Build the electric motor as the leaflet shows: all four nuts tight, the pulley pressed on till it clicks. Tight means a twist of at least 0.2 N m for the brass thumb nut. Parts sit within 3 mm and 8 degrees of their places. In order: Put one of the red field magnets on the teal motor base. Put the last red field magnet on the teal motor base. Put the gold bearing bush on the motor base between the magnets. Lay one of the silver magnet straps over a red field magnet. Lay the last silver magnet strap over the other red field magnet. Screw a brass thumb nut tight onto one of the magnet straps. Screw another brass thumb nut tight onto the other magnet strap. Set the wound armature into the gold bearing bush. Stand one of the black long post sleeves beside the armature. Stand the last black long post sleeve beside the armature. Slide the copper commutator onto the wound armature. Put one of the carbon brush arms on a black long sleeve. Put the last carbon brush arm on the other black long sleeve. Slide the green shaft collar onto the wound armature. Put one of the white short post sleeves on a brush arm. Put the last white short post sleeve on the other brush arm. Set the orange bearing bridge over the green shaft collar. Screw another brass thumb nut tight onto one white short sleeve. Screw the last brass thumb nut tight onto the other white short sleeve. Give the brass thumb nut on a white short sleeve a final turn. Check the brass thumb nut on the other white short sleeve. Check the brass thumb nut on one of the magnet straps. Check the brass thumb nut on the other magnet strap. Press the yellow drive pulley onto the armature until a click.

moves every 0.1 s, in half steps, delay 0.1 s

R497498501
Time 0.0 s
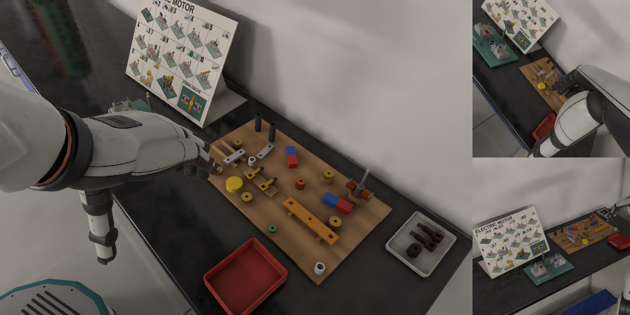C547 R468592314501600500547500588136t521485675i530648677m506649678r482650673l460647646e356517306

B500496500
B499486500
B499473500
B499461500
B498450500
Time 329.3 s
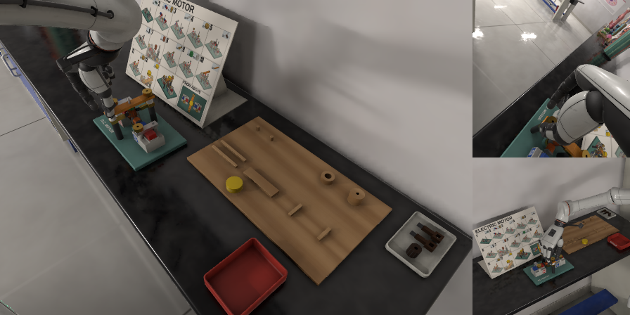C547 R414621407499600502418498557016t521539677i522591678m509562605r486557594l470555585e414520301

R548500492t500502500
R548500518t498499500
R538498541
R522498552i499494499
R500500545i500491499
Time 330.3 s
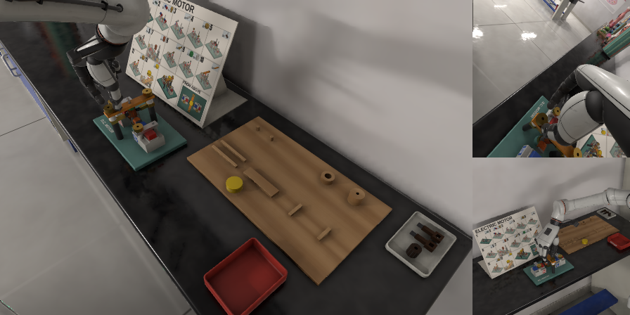C547 R416621413500600502418499557021t512534677i522591678m509562605r486557594l470555585e415523306

R500500448t511511499
R528500468t506509499
R546500491t500501500
R546500520
R538498541
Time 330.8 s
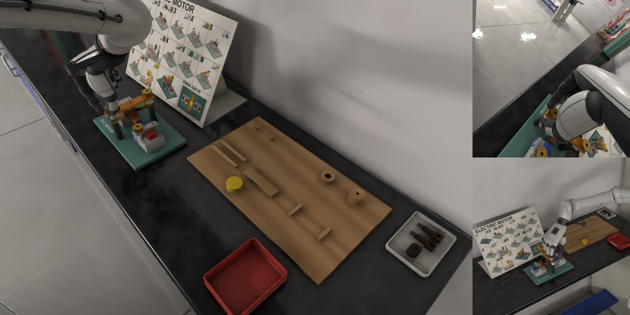C547 R420621405498600502418498557014t523543676i522594679m509562605r486557594l470555585e415520299

R523498550t499499500i499494499
R498498544t499499500i499491498
R469496526
R453496503i500499500
R454496475i500501500
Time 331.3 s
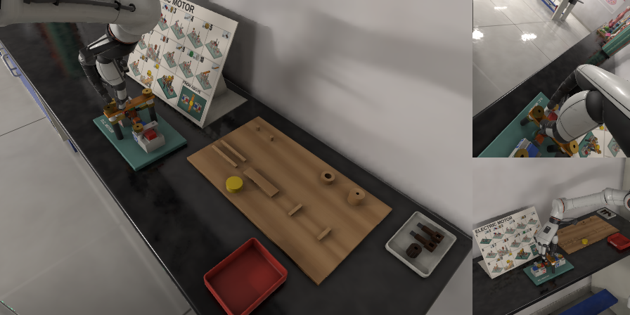C547 R419621416499600501418498557013t521542677i521590678m509562605r486557594l470555585e418526308

R462498455
R480500445t509506500
R499500450t511511499
R528500471t506509499
R548500492t500501499
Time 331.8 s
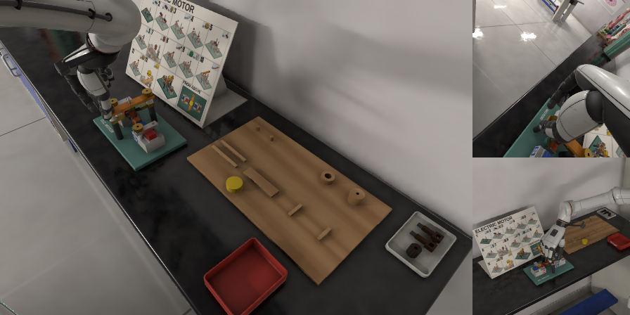C547 R415621405499600502418498557013t523542677i522591678m509562605r486557594l470555585e413519299

R548500518t498499500
R536498540
R522498552i499494499
R504498545t499499500i500491499
R492496523i500496500
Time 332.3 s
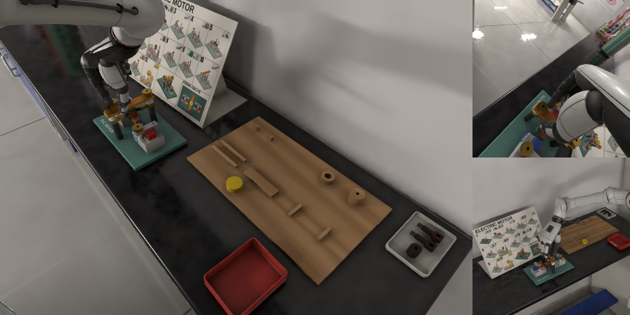C547 R423621414498600501418498557014t522542677i521593678m509562605r486557594l470555585e418524306

R493496507i500499500
R498498499i500501500
hold
R498498496
R481496497
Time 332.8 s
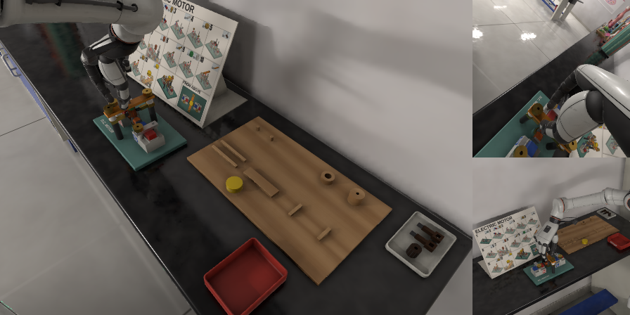C547 R422621416499600501418498557014t521541676i522591678m509562605r486557594l470555585e418526308

R462498493
R454498475
R462498455t501501500
R480500445t509506500
R500500448t512511499
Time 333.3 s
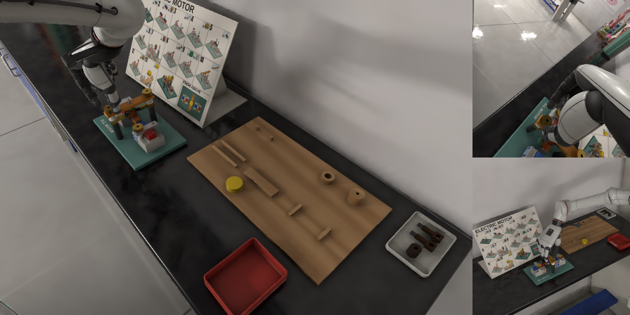C547 R415621410500600502418499557022t515533677i522591678m509562605r486557594l470555585e414522303

R528500471t506508499
R548500492t500501500
R548500518t498499500
R536498540
R522498552i499494499
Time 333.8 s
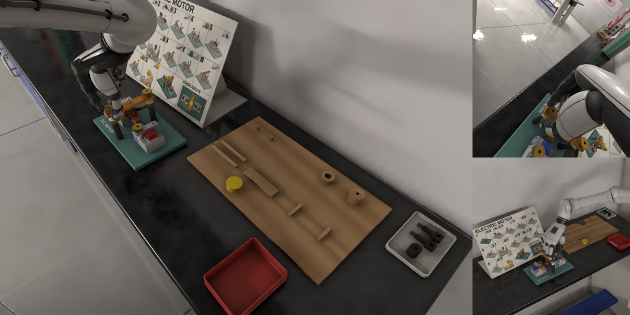C547 R421621408498600502418497557017t522542676i522599679m509562605r486557594l470555585e416521301

R500498545t499499500i499491498
R471496527i500496499
R454496502i500499500
R454496475
R462498455i500501500
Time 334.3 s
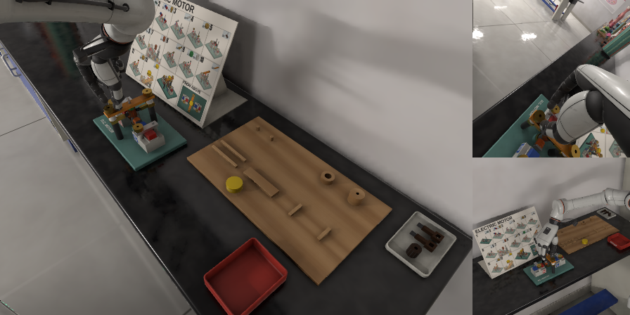C547 R417621415499600501418499557017t517538677i522591678m509562605r486557594l470555585e417525307

R480500445t508506500
R497500448t511510500
R511498476t506508499
R515498502t500501500
R518500521
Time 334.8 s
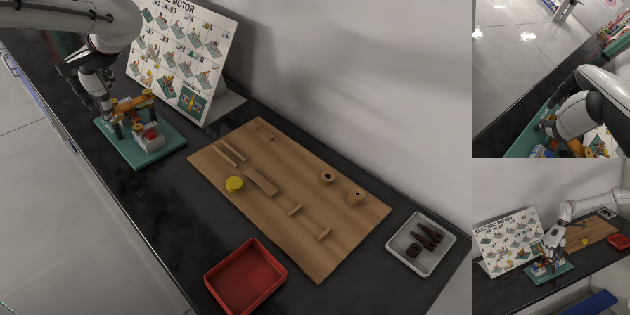C547 R415621406499600502418498557012t524543677i522591678m509562605r486557594l470555585e414519299

R521498527t498498500
R515498517
hold
hold
hold
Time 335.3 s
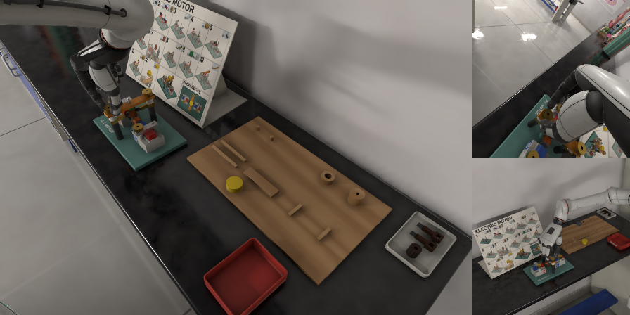C547 R419621410499600501418498557014t522541677i522592678m509562605r486557594l470555585e416522303

R500500500t500503500i500499500
R500502500t500505500i500496500
hold
Rt500499500i500496500
Ri500496500
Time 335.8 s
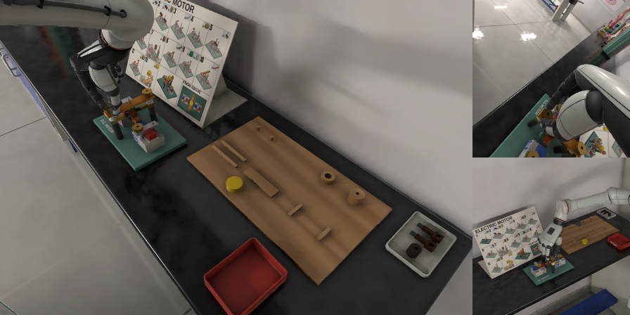C547 R419621410499600502418498557010t522544677i522588678m509562605r486557594l470555585e416522303

R499500497500504500500i500496500
R499500497500516500500t500501500i499500500
R500498496502528501500t501512497i502490497m500500498r500500498l500500498
R500496496503538499500t502523493i504480492m500499495r500500496l501500496
R501496498501544498500t503530490i505472489r500500496
